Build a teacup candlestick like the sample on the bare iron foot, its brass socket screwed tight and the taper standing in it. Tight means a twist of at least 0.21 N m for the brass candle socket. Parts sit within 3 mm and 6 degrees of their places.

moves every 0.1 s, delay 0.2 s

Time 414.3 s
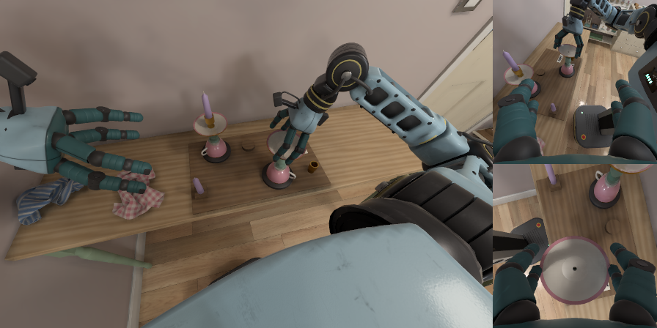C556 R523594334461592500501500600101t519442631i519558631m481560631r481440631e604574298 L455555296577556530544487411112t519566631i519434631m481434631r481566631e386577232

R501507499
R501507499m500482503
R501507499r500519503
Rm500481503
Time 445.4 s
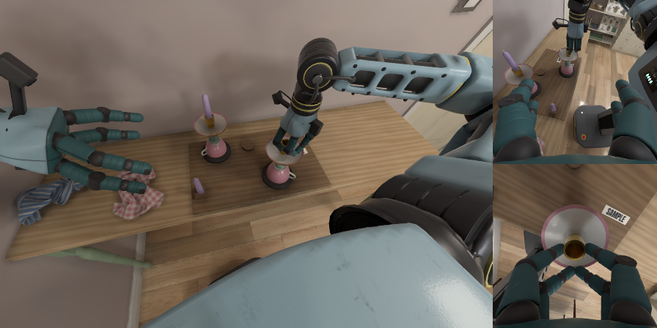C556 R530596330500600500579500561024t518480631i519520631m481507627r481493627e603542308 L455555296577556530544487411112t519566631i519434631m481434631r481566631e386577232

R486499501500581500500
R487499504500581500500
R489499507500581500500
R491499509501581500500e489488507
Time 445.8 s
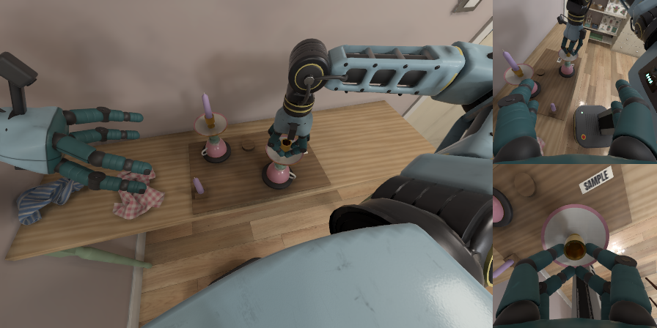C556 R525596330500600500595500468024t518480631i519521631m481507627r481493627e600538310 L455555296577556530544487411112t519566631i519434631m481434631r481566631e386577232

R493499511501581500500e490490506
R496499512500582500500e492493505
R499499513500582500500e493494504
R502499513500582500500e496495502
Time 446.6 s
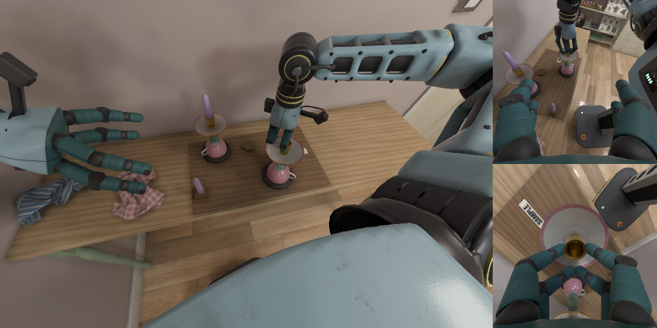C556 R523596337500600499451499413024t518481630i519521631m481507627r481493627e595532313 L456555296577556530544487411112t519566631i519434631m481434631r481566631e386577232

R512499503501577499500t500507498i499487496e507505495
R509498501501556500500t500502500i500495499m500499500r500501500
R504499499500527500500t500499500i500501500m500501500r500499500
R498499498500488500500t500497500i500503500m500503500r500497500
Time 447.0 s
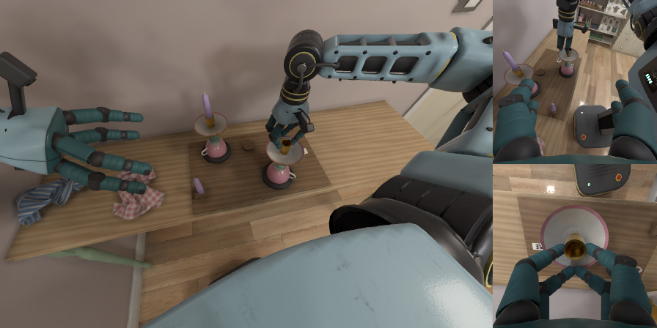C556 R526596339500600500402500480024t518480630i519521631m481507627r481493627e597534312 L456555296577556530544487411112t519566631i519434631m481434631r481566631e386577232

R493499497500455500500t500495499i500505499m500505500r500495500
R490499495500433500500t500491500i500509500m500515503r500485503
R489499492500423500500t500495500i500506500m500516503r500484503e492495506
R490499490500420500500i500502500m500514503r500485503e495498505
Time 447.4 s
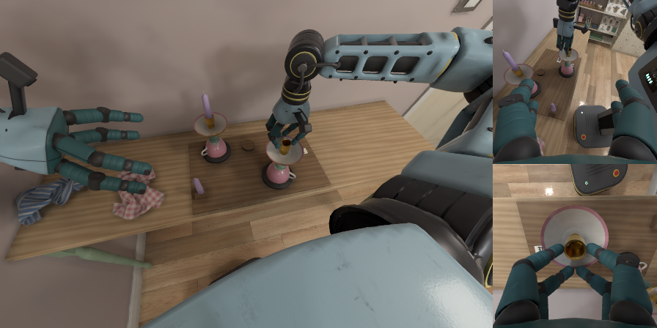C556 R525596339500600500405500469032t518476630i519524631m481510627r481490627e597534312 L455555296577556530544487411112t519566631i519434631m481434631r481566631e386577232

R492500488500420500500m500509502
R495499487500419500500i500499500m500505501r500495501
R498499486500419500500m500503501r500497501
R501499486500419501500
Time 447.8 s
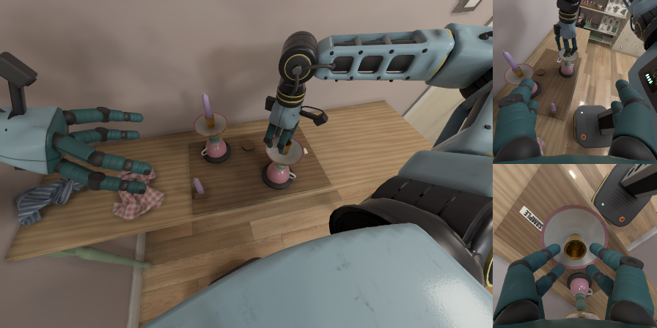C556 R522596336500600500461500408040t518472631i519528631m481525631r481475630e595532313 L456555296577556530544487411112t519566631i519434631m481434631r481566631e386577232

R504499486500419501500e507509496
R507500487500419500500m500501500e508513496
R509500489500419500500
R511500491500419500500
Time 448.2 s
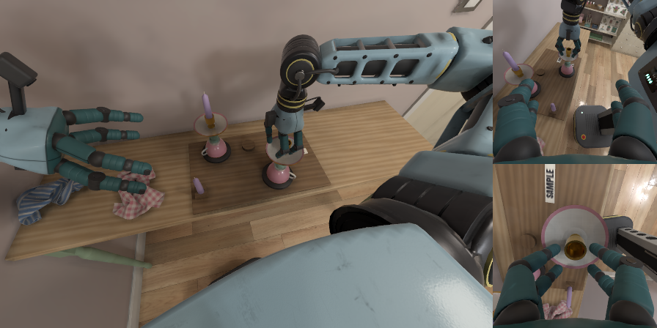C556 R523595332500600500545500411040t518472631i519528631m481527631r481473631e596533312 L456555296577556530544487411112t519566631i519434631m481434631r481566631e386577232

R512500493500419500500
R513500496500419500500
R513499499500419500500
R513499502500419500500
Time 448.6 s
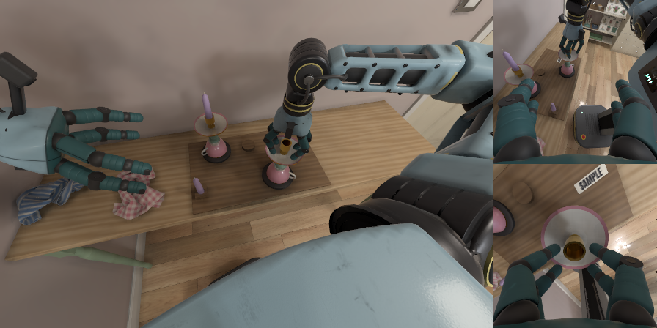C556 R526596330500600500597500478040t518472631i519528631m481528631r481472631e599538310 L455555296577556530544487411112t519566631i519434631m481434631r481566631e386577232

R512499504500419500500
R510500507500419500500
R508500509500419500500
R506500511500419500500e500505501
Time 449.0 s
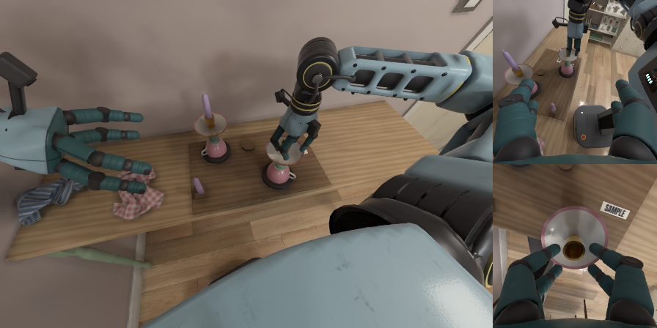C556 R530595331500600500580500560040t518472631i519528631m481528631r481472631e602541308 L455555296577556530544487411112t519566631i519434631m481434631r481566631e386577232

R503499512500419500500
R501499511500419500500
R498499512500419500500t501504500i500495500m500495500r500505500
R495499510500419501500
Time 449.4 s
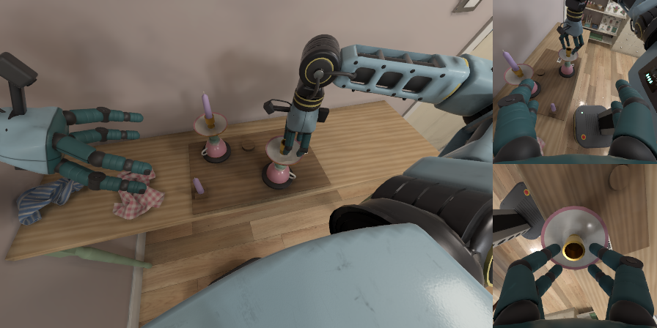C556 R531596334500600500505500600040t518472631i519528631m481528631r481472631e603543307 L455555296577556530544487411112t519566631i519434631m481434631r481566631e386577232

R493499509500423501500t500510500i500490500m500490500r500511500
R494500505501444501500t500511500i500489500m500489500r500511500
R496499502501469500500t500502500i500496499m500495499r500505499
Rt500504498i500492497m500492497r500507497
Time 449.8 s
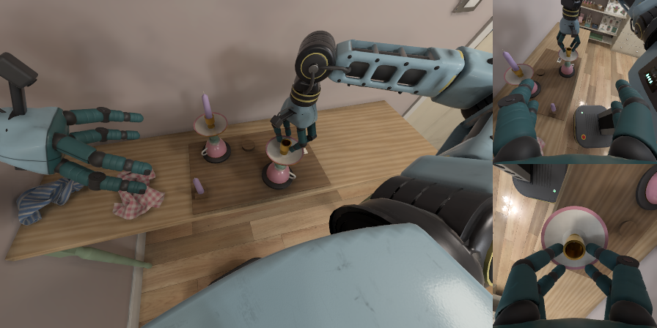C556 R530596337500600499435500576030t519477631i519523631m481523631r481477631e601541309 L455555296577556530544487411112t519566631i519434631m481434631r481566631e386577232

R499500500t500508497i500485494m500489495r500511495
Rt500509496m500489495r500511495
Rt500511496i500484494m500490496r500510496
Rt500512497i500484495m500494498
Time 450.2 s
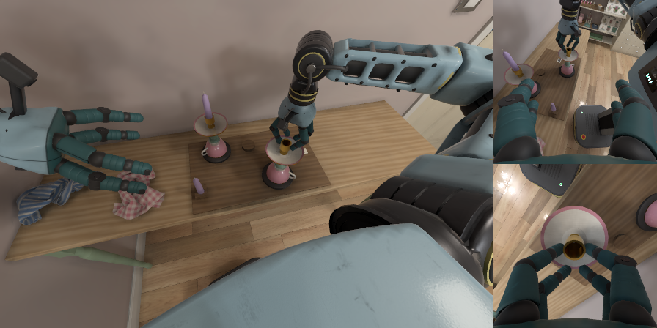C556 R529596338500600500417500556025t519479631i519520631m481514629r481487629e600540310 L455555296577556530544487411112t519566631i519434631m481434631r481566631e386577232

Rt500511497
R501499499500504500500r500503499
R503499497500522500500
R506499494500544500500
R507500491500562500500
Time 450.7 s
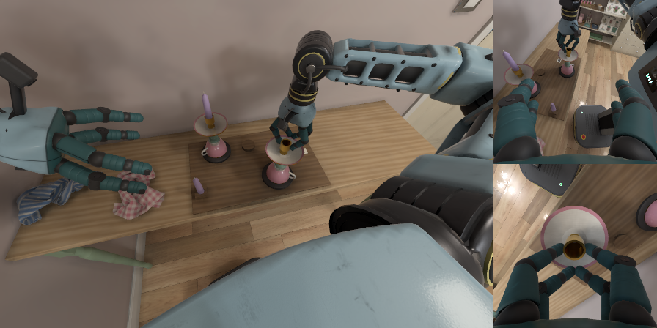C556 R529596338500600500417500556024t519480631i519519631m481507626r481494626e600540310 L455555296577556530544487411112t519566631i519434631m481434631r481566631e386577232

R506500489500571500500
R504500488500573500500
R502500487500574500500e503508497
R499500487500575500500
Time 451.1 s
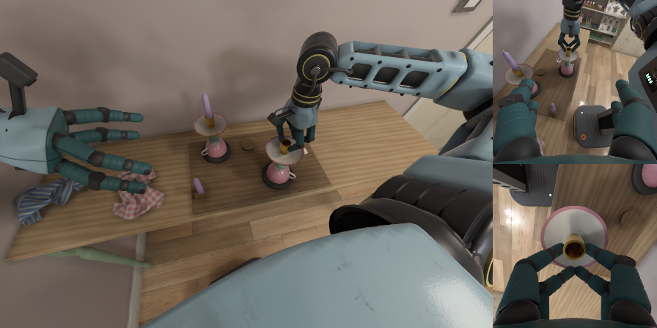C556 R531596337500600500450500586024t519480631i519519631m481507627r481493627e602542308 L455555296577556530544487411112t519566631i519434631m481434631r481566631e386577232

R497500488500575500500
R494500489499575500500
R492500490499575500500
R491500492499575500500
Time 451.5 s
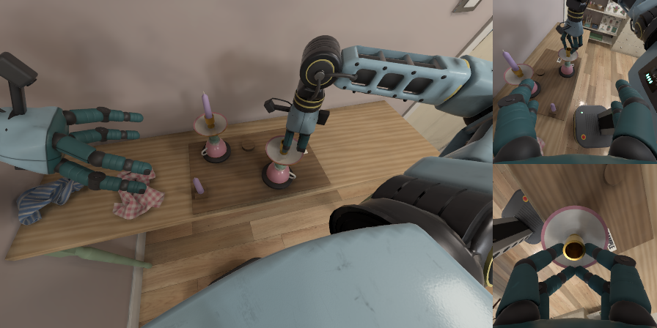C556 R531596333500600500536500593024t519480631i519519631m481507627r481493627e603544307 L455555296577556530544487411112t519566631i519434631m481434631r481566631e386577232

R490500494500575500500
R489500496500575499500e492488508
R488500499500576499500e490490510
R488500501500576500500e488489510
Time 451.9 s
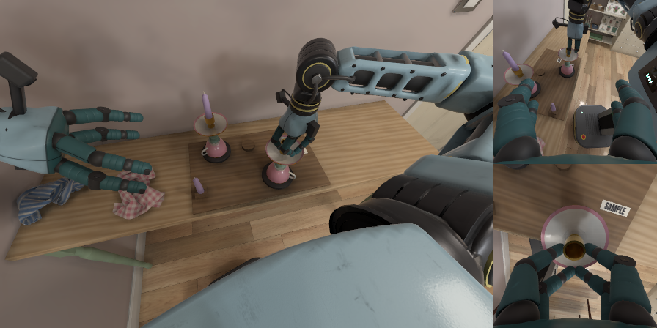C556 R529596330500600500592500539024t519480631i519519631m481507627r481493627e602541308 L455555296577556530544487411112t519566631i519434631m481434631r481566631e386577232

R489500503500575500500
R490500506500575500500
R491500508500575500500
R494501509500575500500
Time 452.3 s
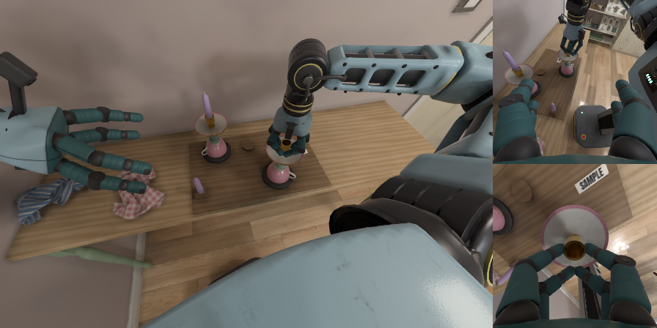C556 R525596330500600500591500460024t519480630i519519631m481507627r481493627e599538311 L455555296577556530544487411112t519566631i519434631m481434631r481566631e386577232

R496501510500572500500e492493505
R498500508500553500500
hold
hold
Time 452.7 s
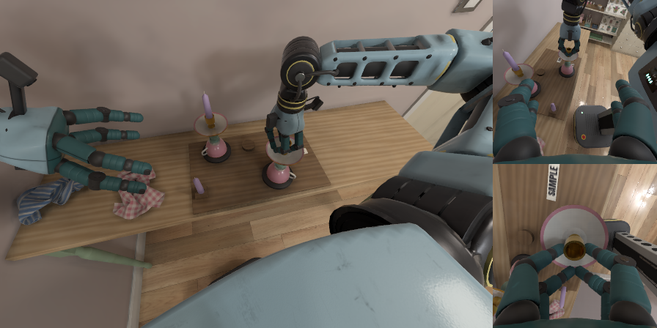C556 R523596332500600500544500410024t519480630i519520631m481507627r481493627e596534313 L455555296577556530544487411112t519566631i519434631m481434631r481566631e386577232

R501500500501504500500
hold
hold
hold
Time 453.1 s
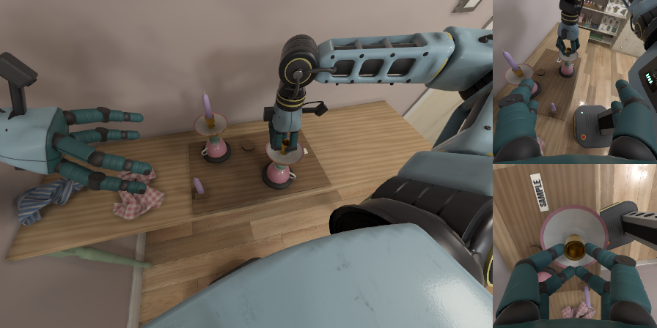C556 R522596334500600500509500400024t518480630i519520631m481507627r481493627e596533313 L455555296577556530544487411112t519566631i519434631m481434631r481566631e386577232

R501501499500501500500t500513496i500479491m500493497r500507497
R501502500500502500500t500521491i500467483m500482490r500518490
R501504500500503500500t500526488i500461477m500477485r500524484
R501505500500505500500t501527487i500460476m500476484r500525483
R501506501500510500500r500524484
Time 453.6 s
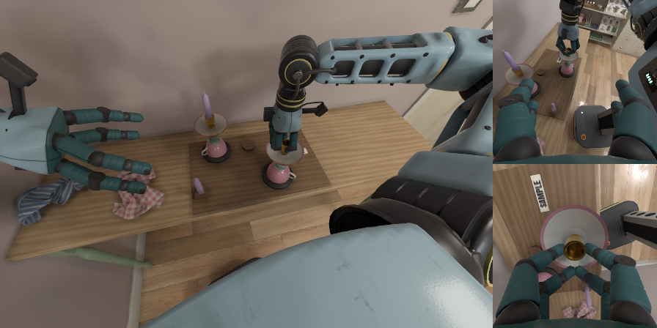C556 R522596334500600500508500400023t518480630i519519631m481506626r481494626e596533313 L456555296577556530544487411112t519566631i519434631m481434631r481566631e386577232

R501506502500517500500t501526488
R501506503500522501500
R501506503500524501500
R502505503500525501500
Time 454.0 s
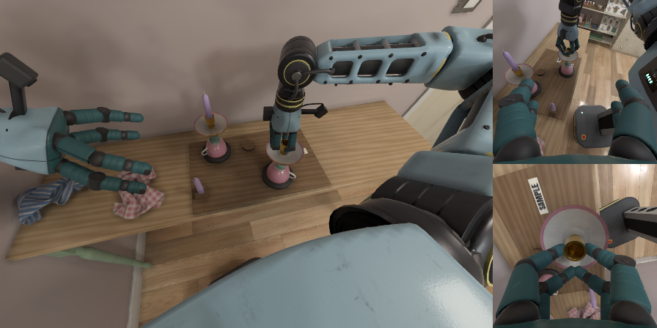C556 R522596335501600500499500400022t518481630i519519631m481505626r481495626e595533314 L455555296577556530544487411112t519566631i519434631m481434631r481566631e386578233

R502505503500525501500
R502505503500525501500
R502505503500525501500e501504500
R503505503500526501500e501505500
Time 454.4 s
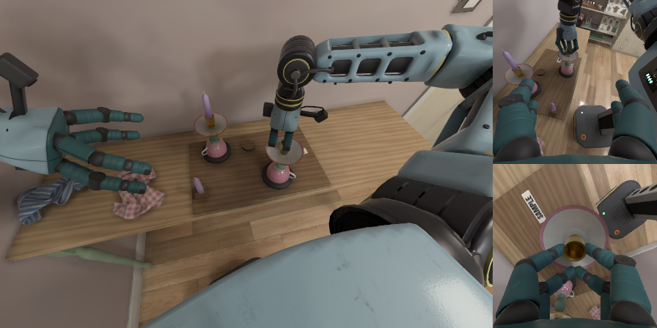C556 R522597336501600500474500403022t518481630i519519631m481505626r481495626e595532314 L455555296577556530544487411112t519566631i519434631m481434631r481566631e386578232

R503505502500526500500e501506501
R503505502500526500500e502503500
R503505502500524500500
R502504501500518501500
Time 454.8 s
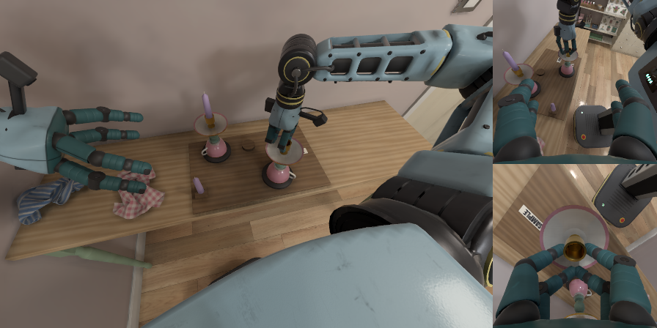C556 R523596337500600500453500412022t518481630i519519631m481505626r481495626e595533314 L455555296577556530544487411112t519566631i519434631m481434631r481566631e386577233

R502504500
hold
hold
hold
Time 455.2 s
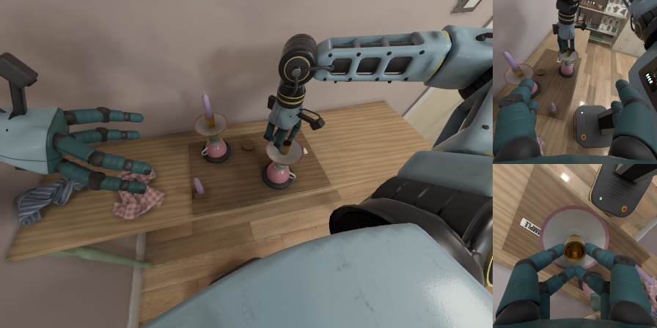C556 R523597338501600500433500426022t518481630i519519631m481505626r481495626e595533314 L455555296577556530544487411112t519566631i519434631m481434631r481566631e386578232

R500502498500494500500t501520492i500468484m500482489r500518489
R499499497500488500500t500507498i500488496m500493497r500507497
R499497497500486500500t500499500i500501500m500501500r500499500
R499493497501488501500t500497500i500503500m500503500r500497500
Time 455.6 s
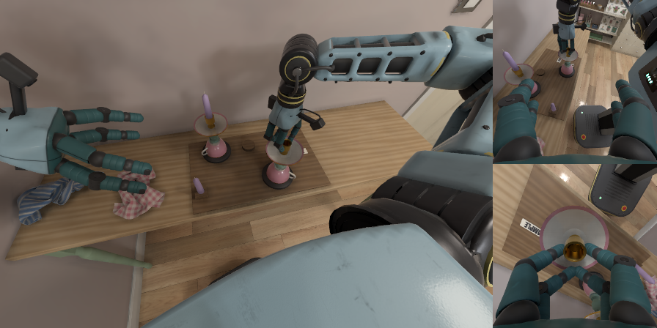C556 R523597338500600499435500424022t518481630i519519631m481505626r481495626e595533313 L455555296577556530544487411112t519566631i519434631m481434631r481566631e386577232

R499483497501487501500t500495500i500505500m500505500r500495500
R499474497501486501500t500485501i500514500m500520503r500479503
R499476497500489500500t500487501m500522504r500478504
Rt500493501i500508500m500520504r500480504
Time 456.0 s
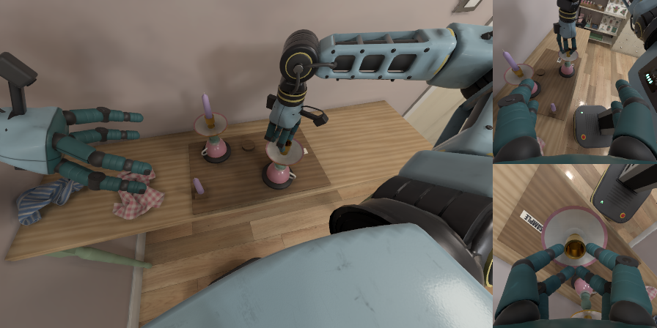C556 R523595337500600500445500417029t518478630i519523631m481508627r481492627e595532313 L456555296577556530544487411112t519566631i519434631m481434631r481566631e386577232

Rr500488502
R500498499500499500500m500506501
hold
Rm500502500r500498500
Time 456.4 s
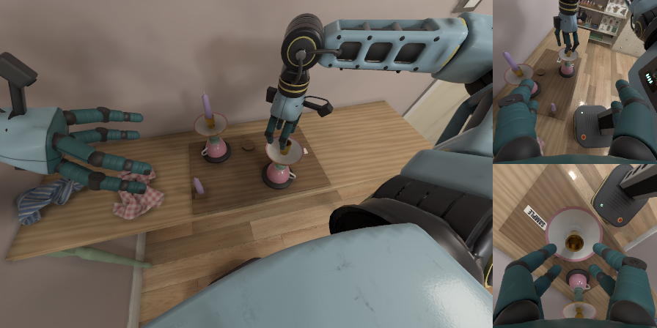C556 R523589336500600500453500412051t518467631i519533631m481530631r481470631e595531312 L455555296577556530544487411112t519566631i519434631m481434631r481566631e386577232

R501498499500499500500 L500502499
R503492500499495498500 L501512502501497501500
R506485502498491496500 L502526506501494503500t500494500i500506500m500506500r500494500
R513484506497485493500 L503543511501488506500t500488500i500512500m500512500r500488500
R520488508497481491500 L503556514501484508500t500488500i500512500m500512500r500488500
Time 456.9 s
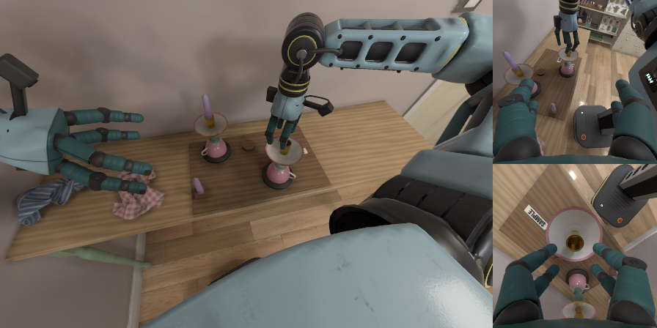C556 R523589336500600500454500411050t518467631i519533631m481532631r481468631e595531312 L455556296577556530544487411112t519566631i519434631m481434631r481566631e386578232

R527494511497478490500 L504564516502481509500t500489500i500511500m500511500r500489500
R530498513497476489500e502505500 L504567517501481509500t500489500i500511500m500511500r500489500
R532501514498476489500 L505568518501482509500t500489500i500511500m500511500r500489500
R533503514499476488500 L505568519500484508500t500489500i500511500m500511500r500489500
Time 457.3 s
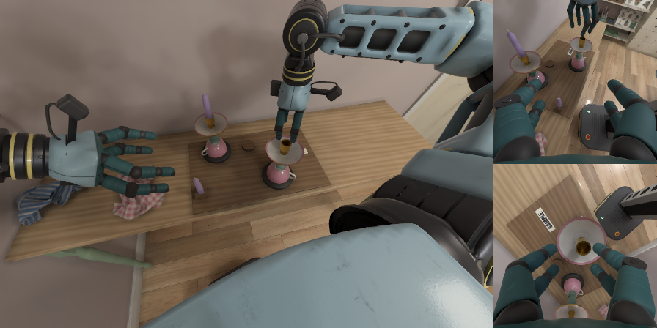C556 R528585339508600497471500404050t518467631i519533631m481533631r481467631e595529312 L456571301568561541557491419091t519553631i519446631m481446631r481554631e386582225

R533504514500476488500 L505565518500486507500t500489500i500511500m500511500r500489500
R534505514500476488500 L504559516500488506500t500489500i500511500m500511500r500489500
R534505514501476488500 L503548513500491505500t500489500i500511500m500511500r500489500
R534505514502476488500 L502535509500493504500t500495500i500510500m500510500r500490500
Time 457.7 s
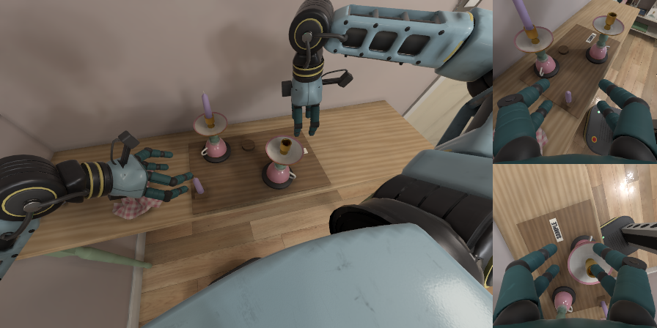C556 R538585344520598499496500400050t518467631i519533631m481533631r481467631e597532311 L457592308554566552571497430066t519540631i519458631m481458631r481542631e388588221

R534505514503476488500 L502522506t500496500i500505500m500505500r500495500
R534505513504476488500
R533505513504476488500 L500505501t500492498i500508498m500508498r500492498
R533505513505476488500 Lt500499500i500502500m500502500r500498500
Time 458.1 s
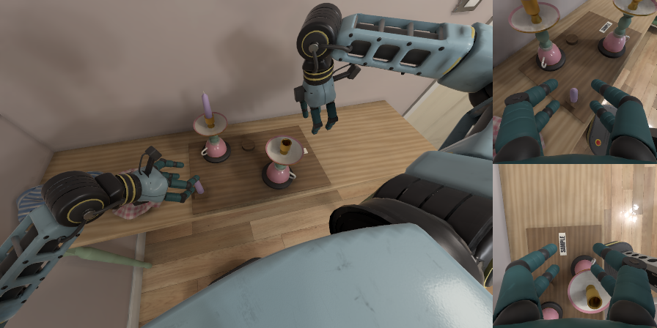C556 R548586348530595505519500402050t518467631i519533631m481533631r481467631e600536309 L458604311547568556577500436047t519531631i519468631m481468631r481532631e391592221

R534505513506476489500 Li500501500m500501500r500499500
R534506513506476489500
R534506513507476490500e517549473
R534506513508476490500e513551469
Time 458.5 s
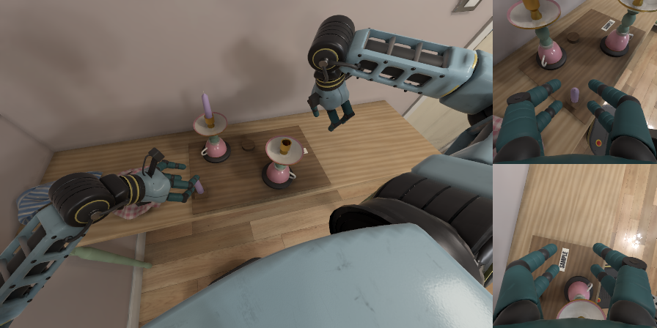C556 R560588354538590520546500411050t518467631i519533631m481533631r481467631e605545305 L458607312546568557578500437039t519527631i519472631m481472631r481528631e392592221

R535505513508476491500
R536505513509476491500
R537505513510476491500
R538505514510476492500
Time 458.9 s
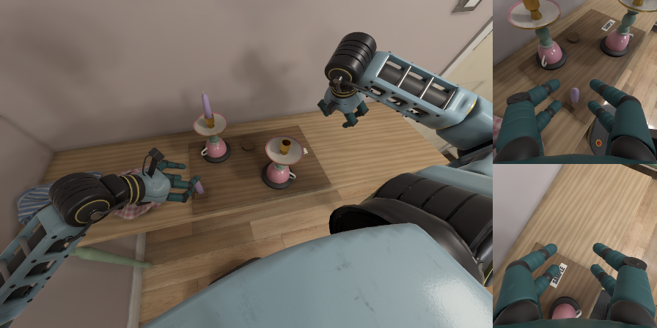C556 R569590358539585534565500424050t518467631i519533631m481533631r481467631e610561296 L458607312546568557578500437041t519529631i519471631m481471631r481529631e392592221

R538504514510478492500
R538503513510480493500
R534502511509484494500
R528501509507488496500
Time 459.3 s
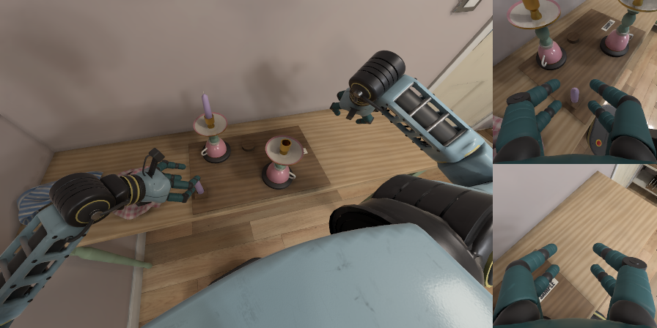C556 R581592364533578553584501446050t518467631i519533631m481533631r481467631e611575281 L458607312546568557578500437041t519529631i519471631m481471631r481529631e392593221

R519500506505492497500
R511499503
hold
hold
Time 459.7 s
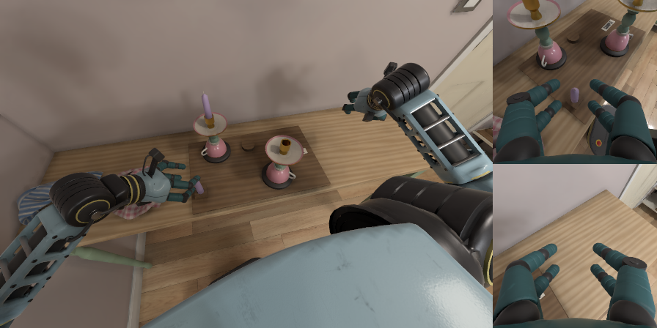C556 R591592368528572564592500460050t518467631i519533631m481533631r481467631e610581271 L458607312546568557578500437041t519529631i519471631m481471631r481529631e392593221

R500499499
hold
hold
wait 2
L499499497
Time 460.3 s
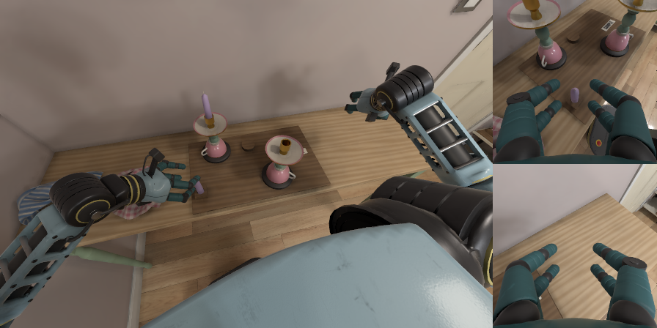C556 R592592369528571565592500461050t518467631i519533631m481533631r481467631e610581270 L458607312546568557578500437041t519529631i519471631m481471631r481529631e392593221

hold
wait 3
L503509503
L507518507
L510527511
